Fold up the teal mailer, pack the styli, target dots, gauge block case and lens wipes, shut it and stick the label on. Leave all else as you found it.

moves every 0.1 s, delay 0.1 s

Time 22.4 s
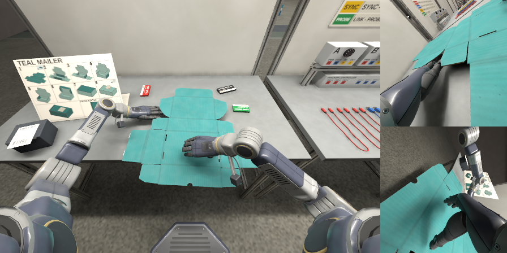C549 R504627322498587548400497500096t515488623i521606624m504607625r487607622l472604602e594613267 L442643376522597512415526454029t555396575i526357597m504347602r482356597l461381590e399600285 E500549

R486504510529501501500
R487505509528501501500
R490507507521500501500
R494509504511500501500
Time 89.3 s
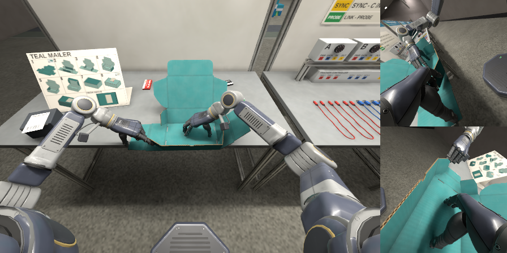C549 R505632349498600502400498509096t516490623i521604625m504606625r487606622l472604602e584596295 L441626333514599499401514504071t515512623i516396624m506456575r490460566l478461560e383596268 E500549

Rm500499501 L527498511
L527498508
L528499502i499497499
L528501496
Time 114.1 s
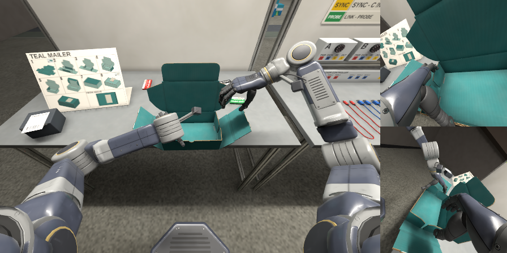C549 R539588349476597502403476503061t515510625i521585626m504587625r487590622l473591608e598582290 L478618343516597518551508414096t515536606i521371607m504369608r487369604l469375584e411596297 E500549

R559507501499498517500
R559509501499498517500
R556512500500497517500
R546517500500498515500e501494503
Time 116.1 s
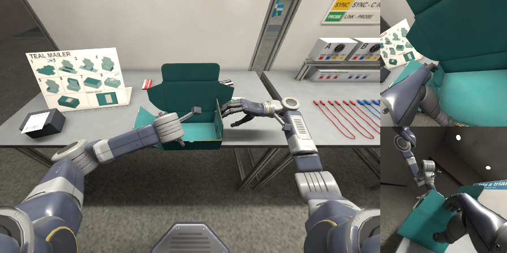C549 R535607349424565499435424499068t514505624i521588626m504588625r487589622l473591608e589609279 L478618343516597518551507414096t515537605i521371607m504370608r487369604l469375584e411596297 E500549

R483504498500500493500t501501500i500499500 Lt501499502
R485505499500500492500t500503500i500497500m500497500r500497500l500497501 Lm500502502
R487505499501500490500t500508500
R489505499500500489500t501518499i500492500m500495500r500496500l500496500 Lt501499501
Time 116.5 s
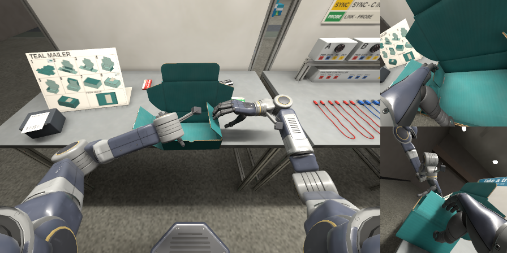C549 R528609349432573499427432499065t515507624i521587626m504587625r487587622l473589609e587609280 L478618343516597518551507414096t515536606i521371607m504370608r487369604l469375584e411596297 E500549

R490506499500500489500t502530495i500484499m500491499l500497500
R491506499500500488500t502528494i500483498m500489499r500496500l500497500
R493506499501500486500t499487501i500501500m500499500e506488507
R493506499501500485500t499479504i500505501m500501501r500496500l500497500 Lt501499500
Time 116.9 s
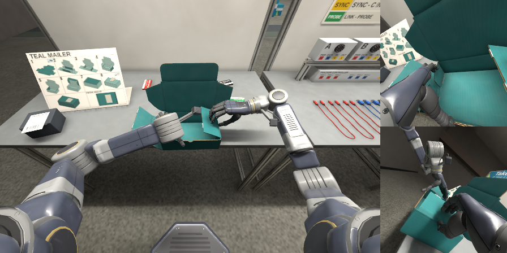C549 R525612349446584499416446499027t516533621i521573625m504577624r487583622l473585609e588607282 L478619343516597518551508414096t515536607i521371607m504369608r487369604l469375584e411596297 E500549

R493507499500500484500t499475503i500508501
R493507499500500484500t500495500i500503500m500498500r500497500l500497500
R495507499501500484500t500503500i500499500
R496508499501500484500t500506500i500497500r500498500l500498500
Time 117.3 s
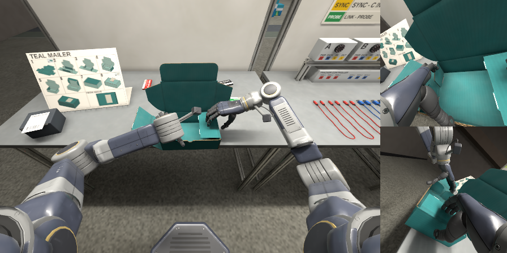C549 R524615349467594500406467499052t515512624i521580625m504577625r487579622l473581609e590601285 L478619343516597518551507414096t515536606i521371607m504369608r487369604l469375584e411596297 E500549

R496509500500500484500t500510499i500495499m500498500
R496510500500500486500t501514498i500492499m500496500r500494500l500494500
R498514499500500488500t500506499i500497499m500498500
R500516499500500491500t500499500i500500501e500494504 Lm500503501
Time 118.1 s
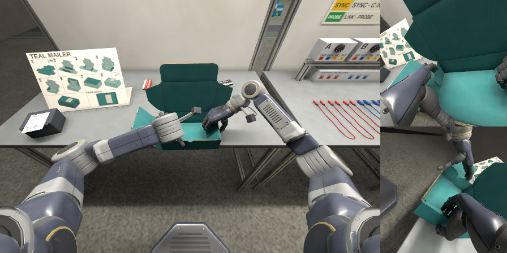C549 R524626349500600500400500498035t515523623i521574625m504573624r487572622l473572609e590595291 L478619343516597518551507414096t516536606i521371607m504370608r487369604l469375584e411596297 E500549

R502506499500500490500t500503500i500497500m500497500r500498500l500498500 Lm499502501
R502502500500500492500i500497500l500498500
R502502500500500493500t500502500i500497500m500497500l500498500 Lt500500499
R503502499501500495500t500502500i500497500r500498499l500498500
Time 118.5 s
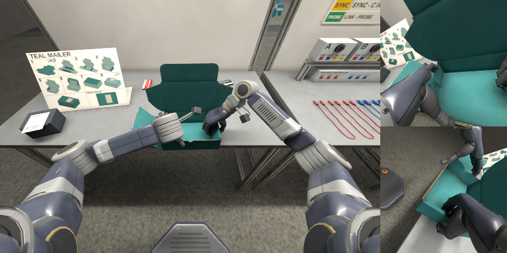C549 R524628349514599500401514499030t516526623i521571625m504571624r488570622l473569609e589592293 L478619343516597518551507414096t516536607i521371607m504370608r487369604l469375584e411596297 E500549

R504501499501500500500t500502500i500497500m500497501l500498500 Lm499501502
R504501499500500504500r500499500
R505501500500500506500 Lt498499501
R505501500500501507500 Lt498499501
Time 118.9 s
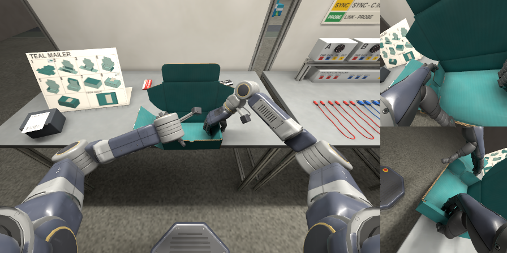C549 R525628349512599501401512498027t516528624i521570625m504570625r488569621l472567609e589592293 L478619343516597518551507414096t516537605i521371607m504369608r487369604l469375584e411596297 E500549

R505501500499501509500m500498499r500499500 Lt498499501m500502501
R505501499499500511500t500502499 Lt498499500
R505500499500500511500t500505499i500494499m500495499l500497500 Lt498499500
R504499499500500511500t500506499r500499500
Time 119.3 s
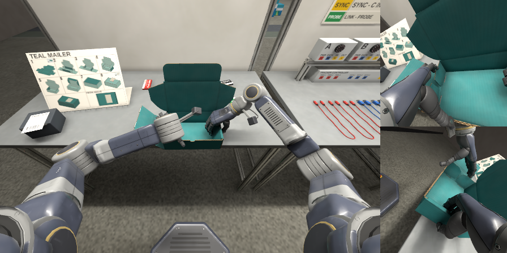C549 R527628349498600500400498499026t516528623i521569625m504569625r488568622l472567609e590596289 L478619343516597518551507414096t515537606i521371607m504370609r487369604l469375584e411596297 E500549

R503499499500500511500t500507499i500494499r500498500
R502500499500500510500t500509498i500494499m501495499e502507493 Lm500499499
R501500499500500506500t500509498i500493499l500499500
Rt501511497i499492498m500495498r500498499
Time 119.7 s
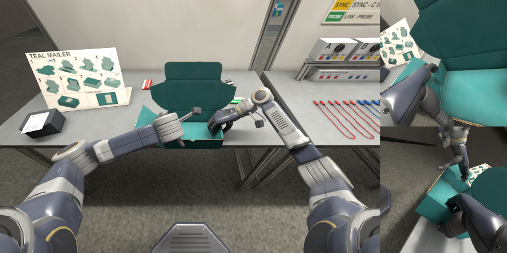C549 R527628349483599500401483499023t516530623i521567625m504567626r487567622l472565609e591600285 L478619343516597517551507414096t514536606i521371607m504370609r487369604l469375584e411596297 E500549

Rt501512497i499492498m500494498l500498500
Rt501513497i499491498 Lt501500500
Rt501514496m500494498 Lt501501500
Rt501515495i500490497
Rt501516495m500494498
Rt501517495i500489497m501493498
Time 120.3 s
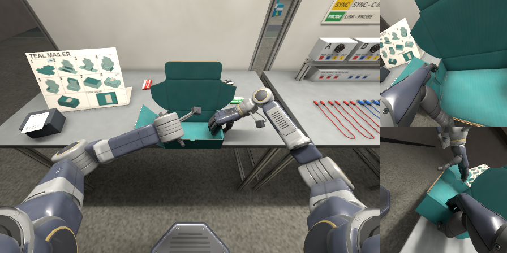C549 R527628349483599500401483499021t516530623i521566625m503566625r487566621l472563610e591600285 L478619343516597517551507414096t515537606i521371607m504370608r487369604l469375584e411596297 E500549

Rt502518494
Rt502519494
Rt502520493i499488496m500493497r500498500
R498500499500500497500t502521492i499487496m500492497
R496500499500500494500t502522492l501498499
R496500499501500492500t502523491r500498500
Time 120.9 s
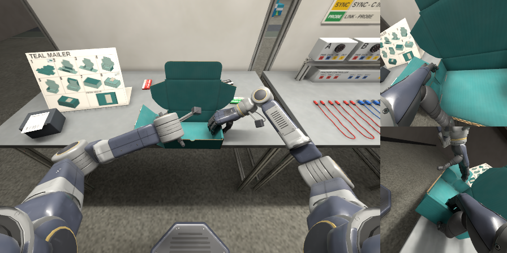C549 R527628349486599500401486498020t516531623i521566625m504566625r487565621l472563610e591600285 L478619343516597517551507414096t515537606i521371607m504370608r487369604l469375584e411596297 E500549

R496500500501500492500t502525490i500486495r500498500
R496500499500500492500
R496500499500500492500t501519493i500490497m500494498
R496500499500500492500t500506499i500497500m500499500r500500499
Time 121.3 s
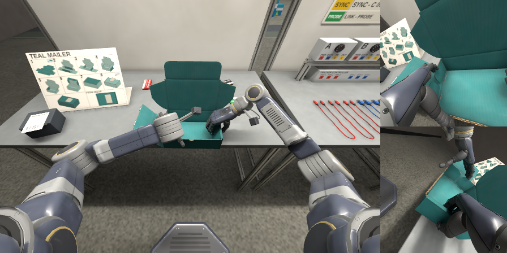C549 R526628349498600500400498498020t516530624i521565624m504565625r487564621l473562609e591597288 L478619343516597517551507414096t515537606i521371607m504369608r487369604l469375584e411596297 E500549

R495500499500500492500t500500499i500502501m500502501r500502500l500501500
R495500499500500492500t500500499i500503501m500503501r500503500l500502500
R496499499500500492500t500502499i499501500m500501500r500501501l500501500
R496499499501500492500t500502500i499501500m500501500r500502500l500502500
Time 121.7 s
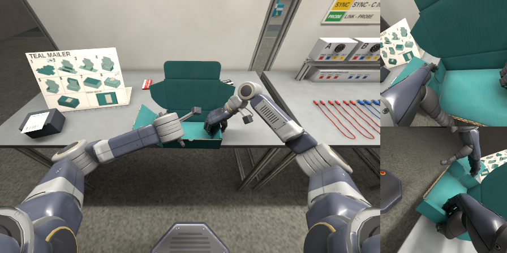C549 R525628349509600500400509498027t516526624i521567625m504567625r487566621l473563609e589593291 L478619343516597517551507414096t515537606i521371607m504369608r487369604l469375584e411596297 E500549

R497499499501500493500m500501500r500501500
R499499499500500496500
R500500499500500498500t500506499i501497499m500498499r500495500l499500501
R502500499t501516496i500491498m501495499
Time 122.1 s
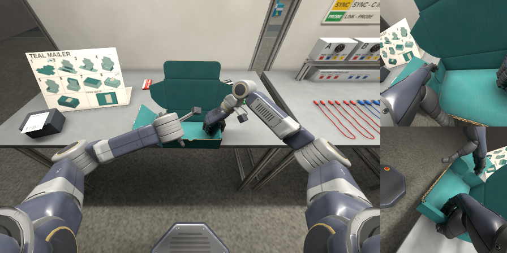C549 R524628349517599501401517498028t516526624i520568625m504568625r487567621l473564609e588591294 L478619343516597517551507414096t515537606i521371607m504369608r487369604l469375584e411596297 E500549

Rt502527491i500485496m501492498
R503499499500500502500t504540482i499478493m501488496r501495498
R504499499500500505500t504541480i499477492m500488495r501494498
R503500499500500507500t504539480i499476491m500486495r501494498l500498500
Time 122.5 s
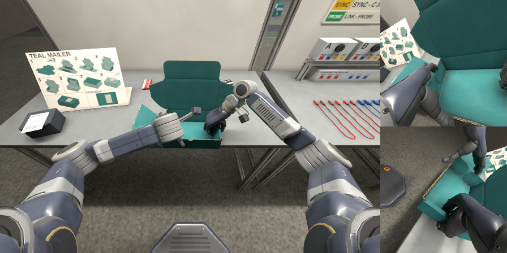C549 R526628349515599501401515498015t516534623i520564625m504564625r488563621l472564610e589591294 L478619343516597517551507414096t515537606i521371607m504369608r487369604l469375584e411596297 E500549

R503500499500500508500t504527485i500477490m500489496r500497499l500497500e504506493
R503500499500500509500i501475489m501489496r500497499l500496500
R503499499500500510500t504528485m501488496
R503499499500501510500i502475489l500497500
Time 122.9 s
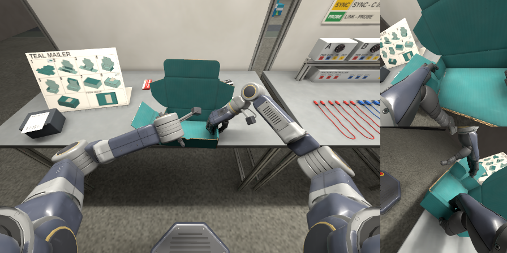C549 R526628349502600500400502498003t516542620i517561624m504560624r488559620l472561610e591594290 L478619343516597517551507414096t515537606i521371607m504369608r487369604l469375584e411596297 E500549

R503499500500501510500t504529484i503474488m500488495
R503499499500500511500
R503499499500500510500
R502500499500500506500t503527485r500498500
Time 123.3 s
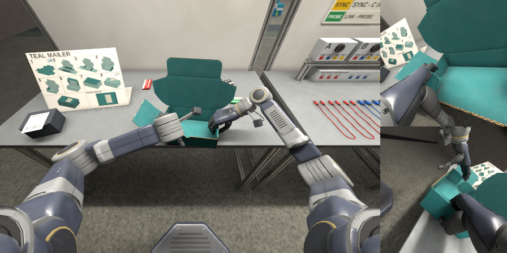C549 R527628349486599500401486499002t517543620i519561625m504560625r488559620l472558610e591600286 L478619343516597517551507414096t515537606i521371607m504369608r487369604l469375584e411596297 E500549

hold
Rt502526486i501472487m501487493r500497499
hold
hold
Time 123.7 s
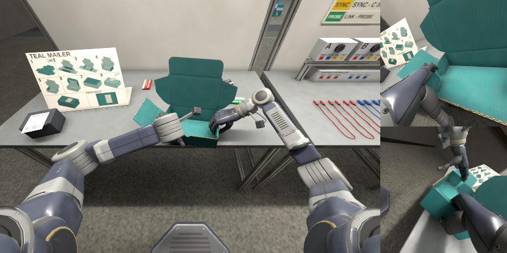C549 R527628349483598500402483499002t517543620i520561625m503559625r488558620l472558610e591601284 L478619343516597517551507414096t515537606i521371607m504369608r487369604l469375584e411596297 E500549

hold
hold
hold
Rt501526486
hold
Rt500525487m501487493
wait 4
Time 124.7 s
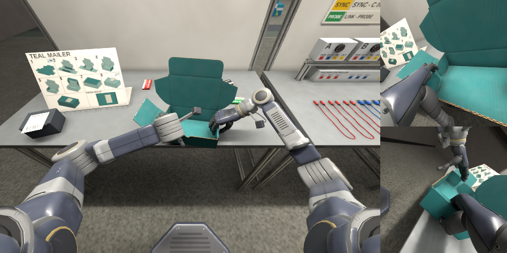C549 R527628349483599500401483499002t517543621i521561625m503559624r488558620l472558610e591601284 L478619343516597517551507414096t515537606i521371607m504369608r487369604l469375584e411596297 E500549

R499498498
hold
R500498498t499525487m502487492r500497499
hold
hold
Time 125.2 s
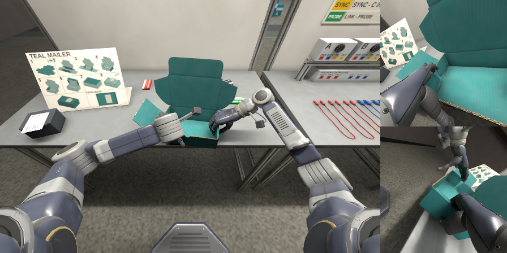C549 R527628348483599500401483499002t517543621i521561625m505559624r488558620l472558610e591601284 L478619343516597517551507414096t515537606i521371607m504369608r487369604l469375584e411596297 E500549

L500498499
L500489499
R500499499500499500500t498524488r501497499 L499482499
R500499498500497500500 L500486499
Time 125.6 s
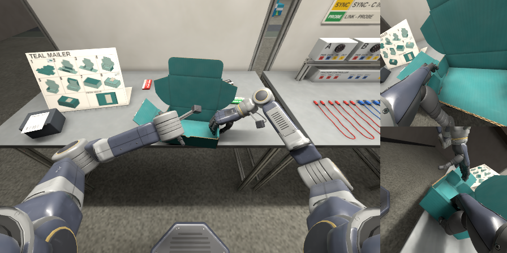C549 R527628348483599500401483499002t517542621i521560625m505559624r487557620l472558610e591601284 L478616343516597517551507415096t515537606i521371607m504370608r487369604l469375584e411595298 E500549

R500499497500495500500
R500499497500493500500
R501499497500493501500
R501499497500493501500
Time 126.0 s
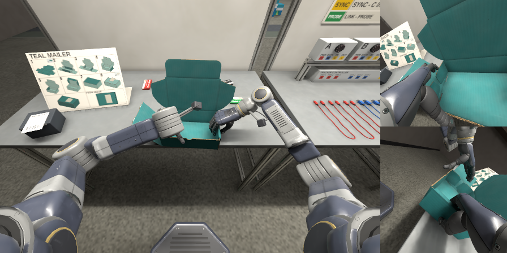C549 R528628348483599499402483490002t517542621i521560625m505559624r488557620l472558610e591600286 L478614343516597517551507414096t515537606i521371607m504370608r487369604l469375584e412594299 E500549

R500499497500494500500
R500499498500496500500
R500499498
hold
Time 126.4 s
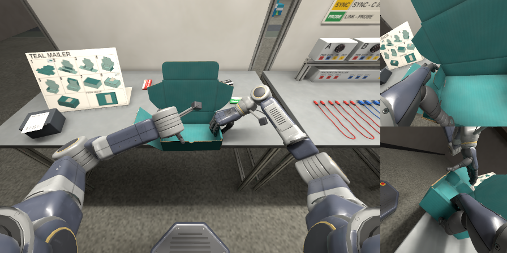C549 R528628347483598497403483483002t517542621i521560625m506559624r488557620l472558610e590599288 L478614343516597517551507414096t515537606i521371607m504370608r487369604l469375584e412594299 E500549

Rt499525488m499486492
hold
hold
hold
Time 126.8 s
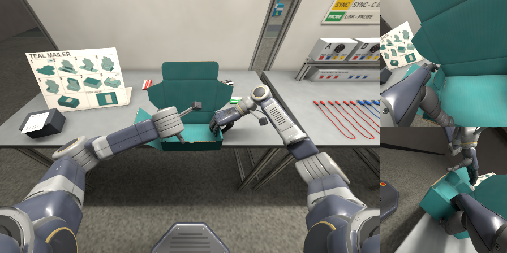C549 R528628347483598497403483483002t517542621i521560625m503558624r488557620l472558610e590599288 L478614343516597517551507414096t515537606i521371607m504370608r487369604l469375584e412594299 E500549

L495499497501506500500e488497495
Rt499526487m502486491e502497501 L491499495502511501500
L488498493502513501500
L489499493502513501500
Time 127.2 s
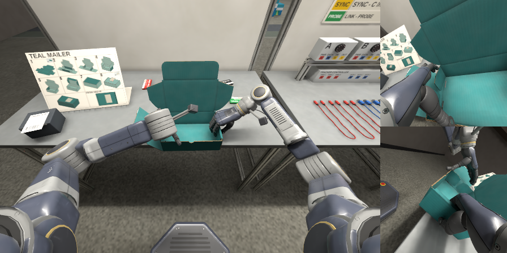C549 R528628347483598497403483483002t517542621i521560625m503558624r488557620l472558610e590598288 L476614342517597517542509410096t515537606i521371607m504370608r487369604l469375584e407593296 E500549

L492502495502510500500
L496506497501506500500
L499508499500502500500
L501510499499499500500
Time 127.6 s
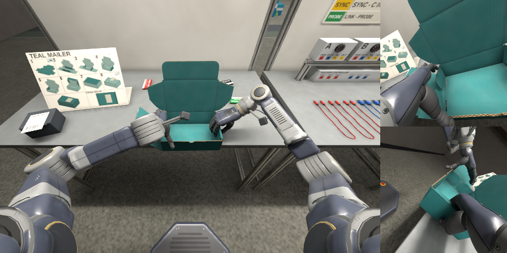C549 R528628347483599497403483483002t517542621i521560625m503558624r488557620l472558610e590598288 L473615340518597517530511405096t515537606i521371607m504370608r487369604l469375584e399595290 E500549

L502509500499495500500
L504506501499493499500
L506503501499491499500e514499511
L507501501498489499500t501499501
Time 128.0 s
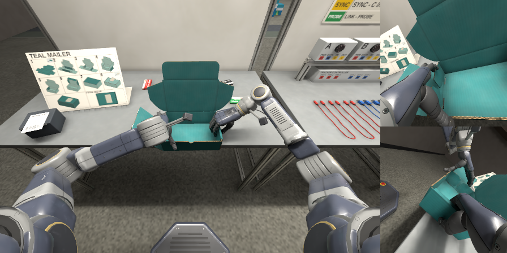C549 R528628347483599497403483483002t517542621i521560625m503558624r488557620l472558610e590598288 L474619341518597517537509408096t514537606i521371607m504368607r487369604l469375584e402597290 E500549

L508501503498489499500
L508501503498490500500
L505502501499493500500t503500500m499503502
hold
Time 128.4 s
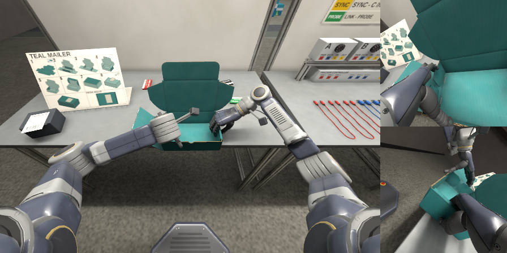C549 R528628347483599497403483483002t517542621i521560625m503558623r488557620l472558610e590598288 L477618342516597517550507414096t512536606i521371607m504368607r487369604l469375584e409596296 E500549

Lt505500500m499504502
Lm499504502
Rt499520491i499479491m502489494 Lt506500500
Rt499507497i500493497m501496498r500499500 Lm499504503
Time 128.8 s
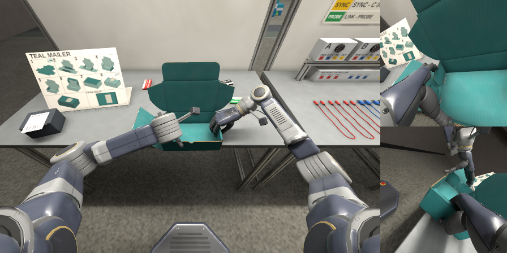C549 R528628347483599497403483483002t517541622i521560625m503558623r488557620l472558610e590598288 L477619342516597517551507414096t513537606i521371607m504369607r487369604l469375584e410597296 E500549

Rt500499500i499501500m499501500r500501500l500501500
Rt499498500i499502500m499502500r500503500l500503500 Lt505499501
Rt500498500i499504500m499504500r500504500l500504500
Rt500498500i500504500m500504500r500505500l500505500
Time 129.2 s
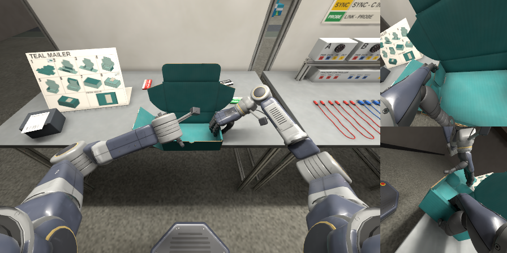C549 R528628347483598497403483483009t517537622i521562625m503560624r488559620l472560610e590598288 L477619342516597517551507414096t516537606i521371607m504371609r487369604l469375584e410597297 E500549

Rt499491501i500506500m500506501r500507501l500511500
Rt499488501m501506501r500507501l500508500 Lt502498501m499502501
Rt499491501l500505499 Lt500498501m500501500
Rt499496501r499503501
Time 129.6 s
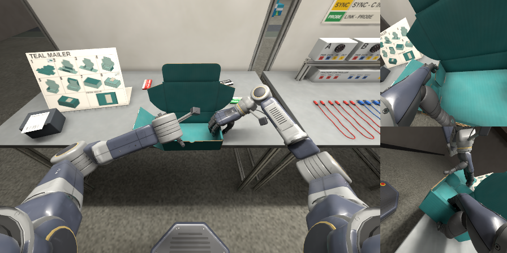C549 R528628347483598497403482483025t516528623i521568625m504566625r488567621l472570610e590598288 L477619342516597517551507414096t518537605i521371607m503372610r487369604l469375584e410597297 E500549

Rm500501501 Lt499498502m500499499
Lt499498502m501498499
R500497499500502501500 Lt499498502
R500485500500511504500 Lt498498501
R500472500500520508500
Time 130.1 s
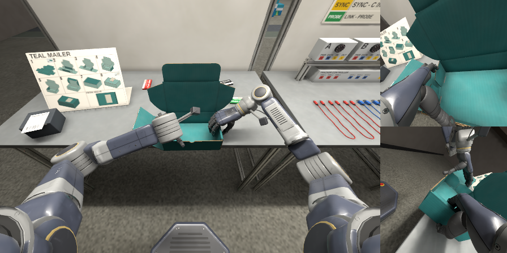C549 R528626347481598498403481487028t515525624i521568625m504568626r487568622l472571609e591598287 L477619342516597517551506414096t517536606i521371607m504370608r487369604l469375584e410597296 E500549

R501464498502521506500
R502464497504519502500
R508475498504517500500e513500485 Lt499498502
R514490498502514500500e511502483
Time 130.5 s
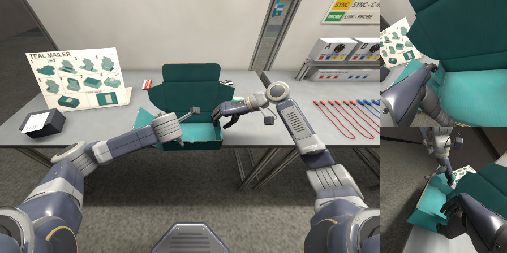C549 R529612347476597508405474515028t515525624i521568625m504568626r487568622l472571609e595601280 L477619342516597517552506415096t516536606i521371607m504370608r487369604l469375584e410597297 E500549

R511504498501508500500e505506487
R503513498e499508492 Lt498498501
R500516500
R499516500
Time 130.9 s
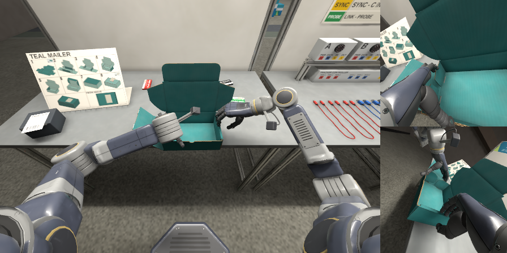C549 R532614347476596513407473525028t515525624i521568625m504568625r487568622l472571609e598604274 L477619342516597517552506415096t515536606i521371607m504370608r487369604l469375584e410597297 E500549

R500516499m500501501
Rm500501502 Lt499499501
Rm501500503
hold
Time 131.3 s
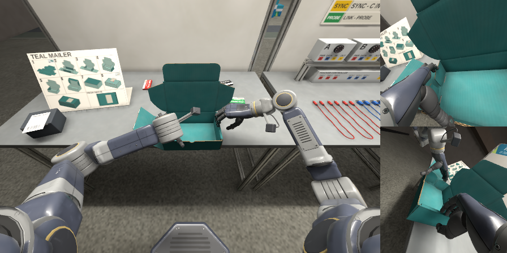C548 R532614348474596514407472524029t515525624i521569625m504569623r487568622l472571609e597605274 L478619343516597517552506415096t515536607i521371607m504370608r487369604l469375584e411597298 E500549

Rm501500504
Lt499500501
Ri500498500m500500504 L500500499
Rm500500505 L500492495t499500500
L500482491
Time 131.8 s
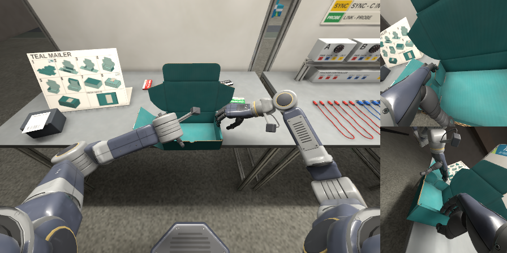C549 R532614348474595514407471524029t515525624i521569625m504569623r487568622l472571609e597605274 L477619343516597517552506415096t515536607i521371607m504370608r487369604l469375584e411597298 E500549

Rm500500505 L500468492t500500499e504483512
L498459496500502501500t501500499e496464517
L485467502501513504500e469457502
L469481507502525507500e444471476
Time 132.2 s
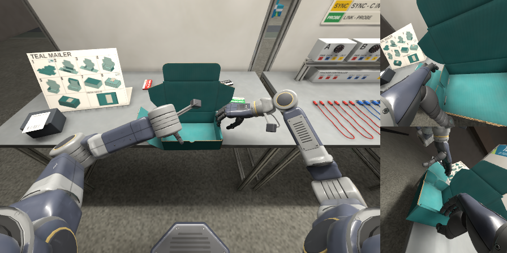C548 R532614348474595515407471524028t515525624i521568625m504568625r487568622l472571609e597605274 L477606340516597517550507414096t514536606i521371607m504370608r487369604l469375584e411589302 E500549

Rm500501504 L461488507502531508500e441487459
L460488507503531508500e451502452
L462488508503531508500
Ri499500500 L463488509503531508500
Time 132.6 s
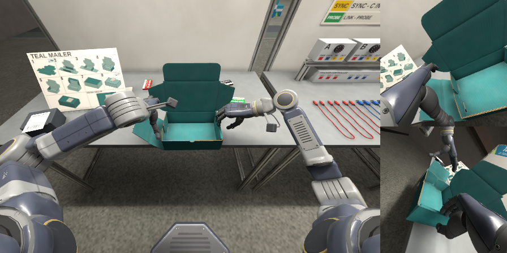C548 R533614348474595515407471524027t515525624i521568625m504568625r487568622l472571609e598605274 L462599342511598515510514401096t515536606i521371607m504370608r487369604l469375584e389581288 E500549

L462488507504530507500
L460488503504529505500
Rm500502504 L459489498504527502500
L462489495504523500500
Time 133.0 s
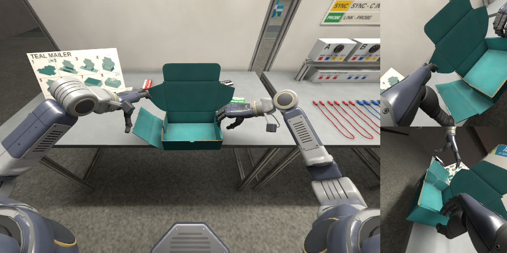C548 R533614348474595515407471524028t515525624i520568625m504568625r487568622l472571609e598605274 L445594345508598516464517408096t515536606i521371607m504370608r487369604l469375584e377583268 E500549

Ri501500500 L477493496503514499500
Rm500503504 L493498499
Ri501501500
hold
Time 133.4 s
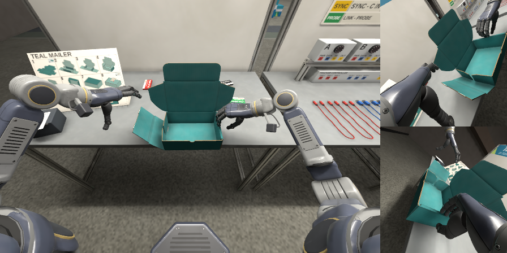C548 R533614348474595515407471524028t515525624i521568625m504568625r487568622l472571609e598605274 L434591343513598518445522420096t515536606i521371607m504370608r487369604l469375584e375586260 E500549

Rm500503505
hold
L501501501
R500516500 L501502502
Rm500504504
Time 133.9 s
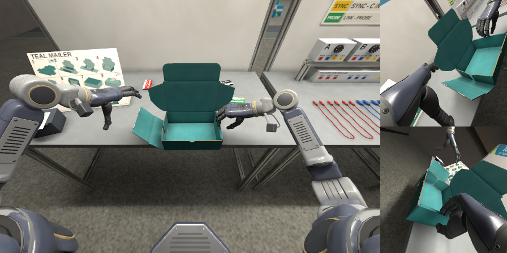C548 R533614348474595515407471524028t515525624i521569625m504568625r487568622l472571609e598605274 L434591343512598518445522419096t515536606i521371607m504370608r487369604l469375584e375586260 E500549

hold
L501500501
hold
Lt500500501i500501501
Rm500504504 Lt500496505i500506506m500503503r500501502
Lt501489510i500512511m500507507r500506506l500503504
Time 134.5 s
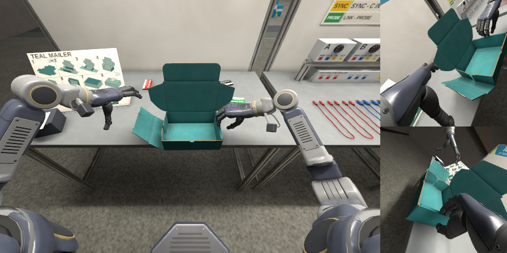C548 R533614348474595515407471524028t515525624i521569625m504568625r487568622l472571609e598605274 L434591344512598518445522419096t515536607i521371608m504370608r487369604l469375584e375587260 E500549

Lt500482513i500518513m500516513r500513511l501510511
Lt500482511i500517510m500519513r500515512l501513513
Lt502488507i500512506r500516510l502515513
Lt503494503m500509504r500511506
